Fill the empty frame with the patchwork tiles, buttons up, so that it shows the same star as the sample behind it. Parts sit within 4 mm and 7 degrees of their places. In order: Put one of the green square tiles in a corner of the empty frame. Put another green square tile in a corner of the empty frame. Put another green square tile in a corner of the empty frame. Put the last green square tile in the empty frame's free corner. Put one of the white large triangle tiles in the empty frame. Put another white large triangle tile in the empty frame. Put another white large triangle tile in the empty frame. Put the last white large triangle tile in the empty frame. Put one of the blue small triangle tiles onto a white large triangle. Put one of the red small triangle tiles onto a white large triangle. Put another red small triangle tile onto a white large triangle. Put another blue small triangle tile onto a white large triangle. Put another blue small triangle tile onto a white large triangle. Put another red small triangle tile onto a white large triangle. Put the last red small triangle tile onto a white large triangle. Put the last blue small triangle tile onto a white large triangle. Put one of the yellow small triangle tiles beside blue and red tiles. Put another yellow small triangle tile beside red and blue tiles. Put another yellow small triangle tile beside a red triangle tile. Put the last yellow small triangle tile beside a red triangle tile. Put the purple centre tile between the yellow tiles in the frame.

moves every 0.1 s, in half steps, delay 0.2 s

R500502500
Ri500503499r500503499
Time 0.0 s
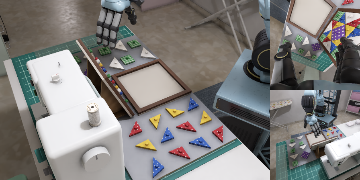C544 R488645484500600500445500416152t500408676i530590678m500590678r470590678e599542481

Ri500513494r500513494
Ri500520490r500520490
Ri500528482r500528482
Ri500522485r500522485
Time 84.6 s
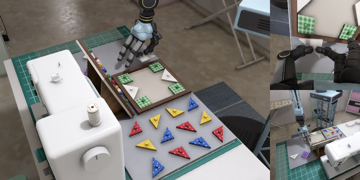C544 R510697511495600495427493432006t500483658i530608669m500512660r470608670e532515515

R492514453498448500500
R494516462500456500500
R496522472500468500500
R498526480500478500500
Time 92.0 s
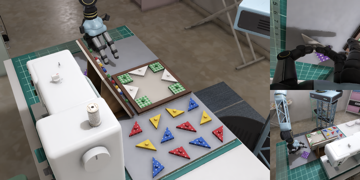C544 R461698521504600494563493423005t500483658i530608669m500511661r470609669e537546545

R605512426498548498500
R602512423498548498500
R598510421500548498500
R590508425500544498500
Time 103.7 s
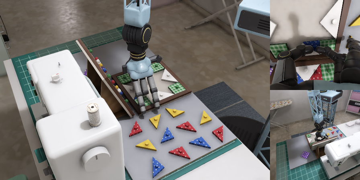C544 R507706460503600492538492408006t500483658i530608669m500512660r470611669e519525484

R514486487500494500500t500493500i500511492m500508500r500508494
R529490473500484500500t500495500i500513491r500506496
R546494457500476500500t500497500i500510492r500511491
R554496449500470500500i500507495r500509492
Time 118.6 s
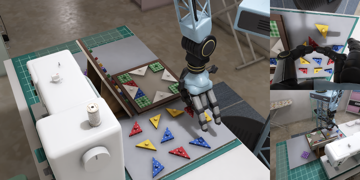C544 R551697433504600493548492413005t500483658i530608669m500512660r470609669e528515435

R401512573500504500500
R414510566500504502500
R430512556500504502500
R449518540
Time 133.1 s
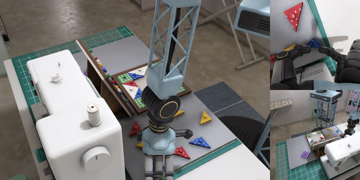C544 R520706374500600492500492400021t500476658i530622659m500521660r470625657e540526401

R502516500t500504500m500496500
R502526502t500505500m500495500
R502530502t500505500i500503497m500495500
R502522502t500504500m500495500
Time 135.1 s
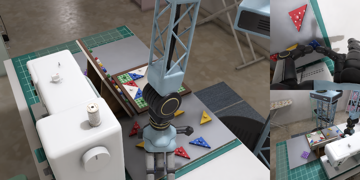C544 R521701380500600492509492401006t500483658i530608669m500512660r470609669e540522405

R520490619500450498500
R520500631500446498500
R524508636502444500500
R524512636502444500500
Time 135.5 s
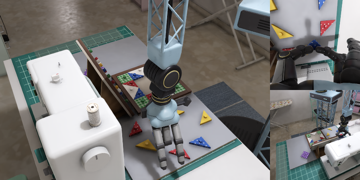C544 R525697401503600492538492408005t500483658i530608669m500511660r470609669e533515422

R523514634502446500500
R520512637500446500500
R519508633500446500500
R519504627502446500500
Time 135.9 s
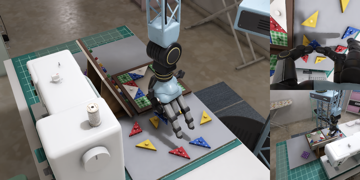C544 R530698428505600494571492430005t500483658i530608669m500511660r470609669e527515439

R520502620502448500500e489492572
R520506612502452500500e490496568
R515514597500460500500e489506554
R511522577500470500500e488514531
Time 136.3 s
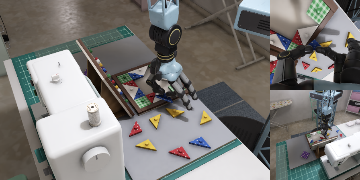C544 R534697452507600497591492459005t500483658i530608669m500511660r470609669e525513454

R507528550502480500500
R505530534502488500500
R504528518502492500500
R502522510
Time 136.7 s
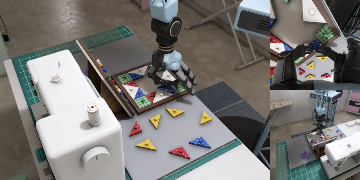C544 R536700464507600498597492475005t500483658i530608669m500511660r470609669e522517458

R498516502
hold
R500510500
hold
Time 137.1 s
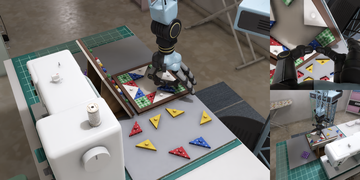C544 R536702465508600498597492477005t500483658i530608669m500511660r470609669e521519458

hold
R500514500500502500500
R500518502500504500500
R500524502500504500500
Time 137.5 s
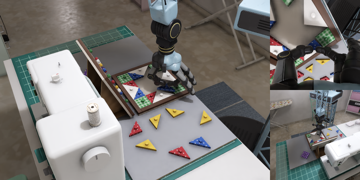C544 R536702465508600499597492476005t500483658i530608669m500511660r470609669e521519457

R500526502
R504526499
R505522497
R505520497
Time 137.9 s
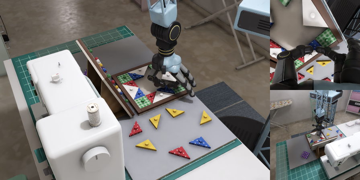C544 R536705465508600498596492474005t500483658i530608669m500511660r470609669e520522456

R504518499
R502516502
hold
R500512500
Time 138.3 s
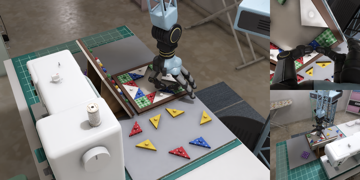C544 R537706465508600498596492474006t500483658i530608669m500512660r470609669e519524455

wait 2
Rt500502500m500497499
R500510500t500501500m500499500
R500508500t500499500m500501500
R500504500
R500496500t500498500m500502500
R501488496t500496500i500507496m500506500r500506496
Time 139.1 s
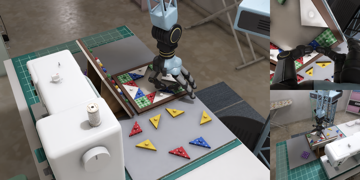C544 R537706465508600498596492475006t500482658i530608669m500512660r470609669e519524455

R504486479500498500500t500493500i500512492m500509500r500511492
R503488456500494500500t500495500i500513491r500513491
R505494429500488500500t500498500i500509492r500510492
R508500406500484500500i500506495r500506495
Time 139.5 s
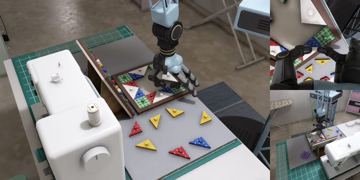C544 R537702461508600498597492476019t500477658i530618663m500520660r470618663e522519452

R510504385500482500500
R511508373500480500500i500502498r500502498
R513508370500480500500
R515506372500480500500i500500499
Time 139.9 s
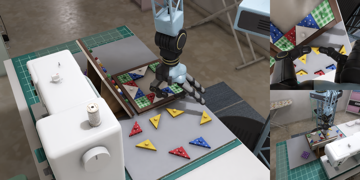C544 R539700436508600500599492490021t500477658i530623658m500521660r470624658e527517433

R514504374500480500500
R511508373498480500500i500503497
R510512375498480500500i500503497
R509514381500482500500i500503497
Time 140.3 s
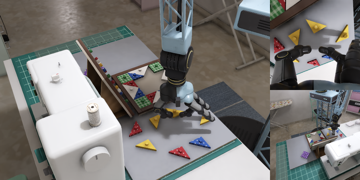C544 R541700414508600501600492502021t500477658i530619662m500521660r470624657e535516417

R507516402500484500500i500503497
R506522425500488500500i500503497
R504528452498492500500i500503497
R503534469498494500500
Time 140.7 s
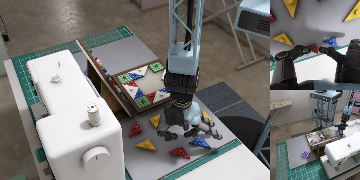C544 R542702393508600502599492514021t500477658i530616664m500521660r470624657e540519407

R501534484i500505496
R500528492i500506495
R499518496
Ri500505496
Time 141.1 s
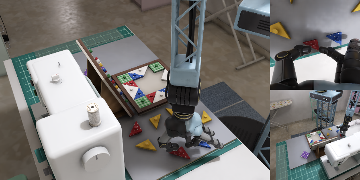C544 R542706389508600501598492516021t500477658i530618663m500521660r470624657e540523403

Ri500505496
R500510502i500505496
Ri500504497
R500516502t500503500m500496500
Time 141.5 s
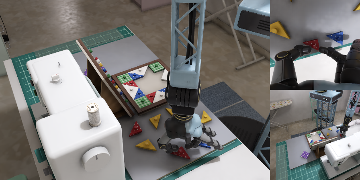C544 R542706389507600501598492516021t500477658i530622659m500521660r470624657e540523403

R500526502t500505500m500495500
R500528502m500495500
R498522500t500504500m500494500
Rt500503500m500494500
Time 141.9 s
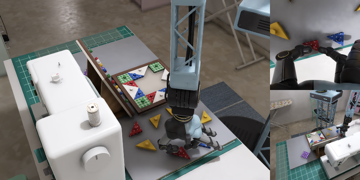C544 R543709389508600501598492516013t500481658i530624658m500517660r470624657e539526402

Rt500503500m500494500
Rt500504500m500498500
Rt500500499i500500499m500497498r500499501
Rt500500498i500497503m500496497r500494505
Ri500495504r500493506
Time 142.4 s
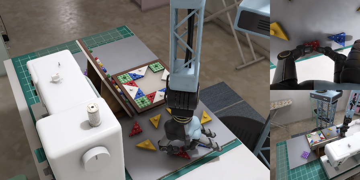C544 R542709389507600501598492516007t500483659i530624658m500513661r470624657e539526402

Rt500503499i500496503m500496499r500492506
Ri500496503r500492506
Ri500494504r500492506
R500510502i500494504
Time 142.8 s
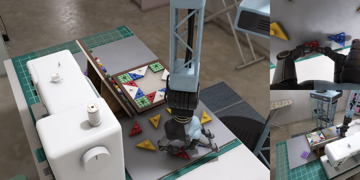C544 R542709389507600501598493516006t500482658i530618663m500512660r470617663e539526402

R500508502t500502499i500494504r500495503
R500508500i500495503m500496498
R498506500
R498502500
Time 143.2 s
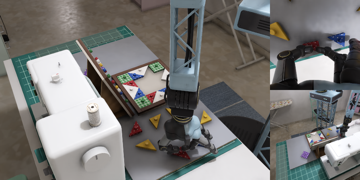C544 R542709389507600501598492516006t500483658i530611667m500512661r470609669e539526402

R500496500
R500490502
R495480515500506500500
R489472535500516498500
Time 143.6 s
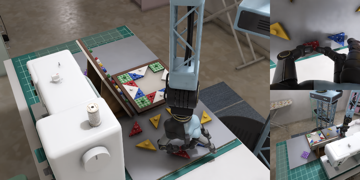C544 R542707389507600501598493516006t500483658i530609669m500512660r470608669e540524403

R486468567500528498500
R485472591500536500500
R479486611500542500500
R473500621500546500500
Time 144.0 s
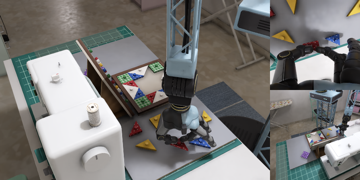C544 R540699398508600500600492502006t500483658i530609669m500512660r470608669e537516414

R470508627500550498500
R472508625500550498500
R474508624502548500500
R470510625502548500500
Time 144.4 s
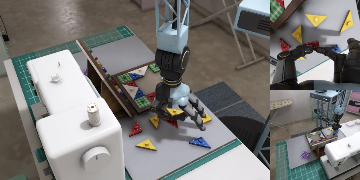C544 R535697422508600497595492471006t500483658i530609669m500512660r470608669e529514433

R470514623500548500500
R470516623500550500500
R471514621500548500500
R470510617500548500500
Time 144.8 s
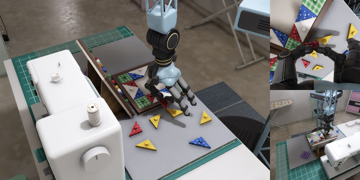C544 R529698447507600495580492441006t500483658i530609669m500512660r470608669e524514457

R470508617500548500500
R470508617500550500500
R473508610500546502500
R478508605500544502500
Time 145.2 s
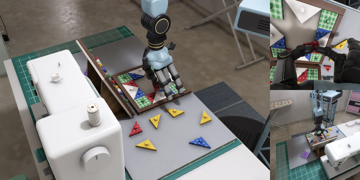C544 R523698470505600493555492417006t500483658i530609669m500512660r470608669e524514484

R483510590500536500500
R487516572500528500500
R492524549500520500500
R495528532502514500500
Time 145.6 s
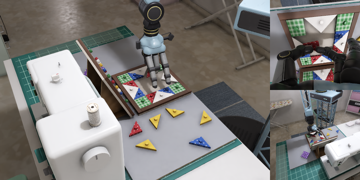C544 R519698490503600492530492405006t500483658i530609669m500512660r470608669e528515504

R498528517
R500524510500502502500
R501518506
hold
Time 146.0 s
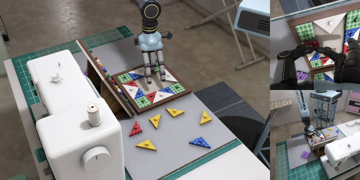C544 R518701496502600492522492403006t500483658i530609669m500512660r470608669e527518507

hold
hold
R500514500
R498518502500498498500
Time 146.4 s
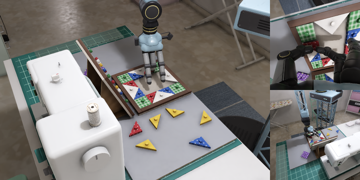C544 R518702496501600492522492403006t500483658i530609669m500512660r470608669e527519508

R498524502
R499526504
R503524505
R502522508
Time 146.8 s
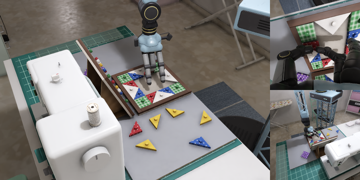C544 R518704497502600492523492403006t500483658i530609669m500512660r470608669e526521509

R500520508
R499518504
hold
R500512502t500502499i500499501r500500501
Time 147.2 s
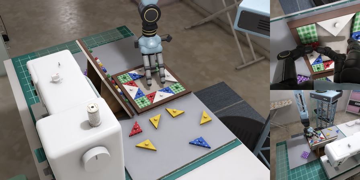C544 R518706498502600492523492403006t500483658i530609669m500512660r470608669e526523510

hold
hold
Rr500499500
Rt500501499m500498499
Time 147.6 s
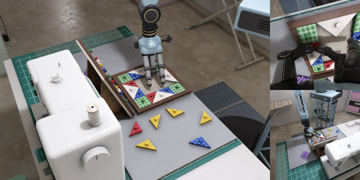C544 R518706498502600492523492403006t500483658i530608669m500513660r470609669e526523509

R500510500t500499500m500499500r500501499
R500508500m500501500
R500506500
R500500500t500498500m500502500
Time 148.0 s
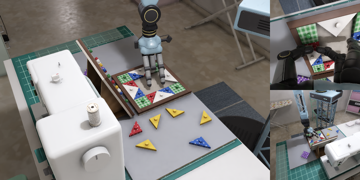C544 R518706498502600492523492403006t500483658i530608670m500513661r470609669e526523509

R500492500t500497500i500503498m500504500r500503499
R498486490500502500500t500494500i500510493m500507500r500509494
R498484472500504500500i500513491r500511492
R498490443500510500500i500512491r500509493
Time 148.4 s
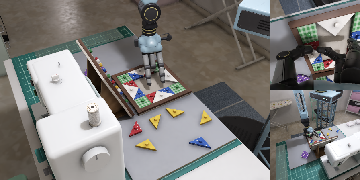C544 R518703498502600492522492403013t500480658i530611668m500516661r470613667e527520509

R497496419500514500500i500508494r500507494
R494502399500518500500i500504496
R495506382500520500500i500503497r500503497
R497510372500522500500r500503497
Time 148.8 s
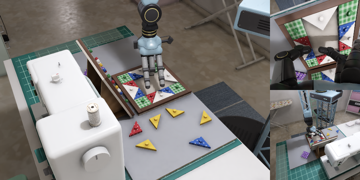C544 R517700483501600492513492401020t500477657i530623659m500520661r470622660e525517496

R496512368500522500500
R496512368500522500500r500504496
R494510370500522500500
R491506373500522500500
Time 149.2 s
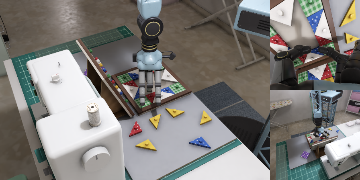C544 R516700458500600492498492400020t500477658i530624657m500520661r470621660e521517471

R487504374500522500500r500505496
R480504380500522500500
R469508388500520500500r500503497
R461514406500518500500
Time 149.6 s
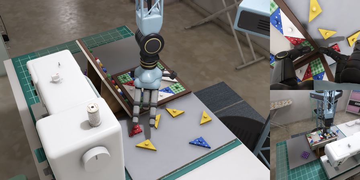C544 R513700432499600493482493402020t500476658i530624657m500520661r470624657e524517448

R460518429498514500500
R465524452498510500500
R471532471498508502500
R481538486
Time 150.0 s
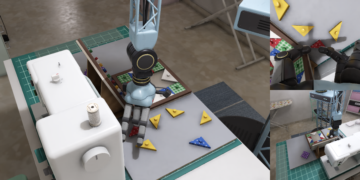C544 R505701417498600493471492404021t500476658i530624657m500520661r470625656e525520436

R490534494
R496524499500500500500
hold
hold
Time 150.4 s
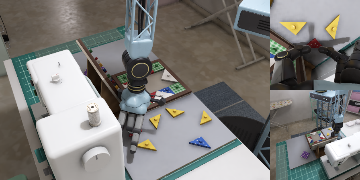C544 R503706415498600493469492405021t500476658i530624657m500520661r470625656e524525434

hold
hold
hold
R500520500t500502500m500498499
R498528498t500505500m500494499
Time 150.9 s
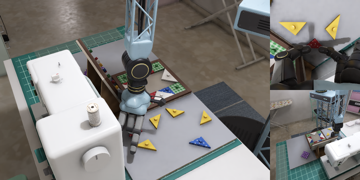C544 R503706415498600493469492405021t500476658i530624657m500520661r470625656e524525434

R500528498
Rt500504500m500495500
Rt500504500m500495500
Rm500495500
